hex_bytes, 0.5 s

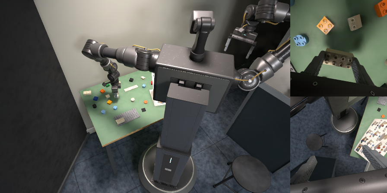R 515 645 884, -12 98 -18, -84 0 55, 110. L -227 1215 1075, 0 100 0, -3 0 100, 62. Base. Camera 2022, 1 76 65, 100 -1 0

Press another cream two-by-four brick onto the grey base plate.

8008008008008008000007292A67CC7F47F5F2085D800800800
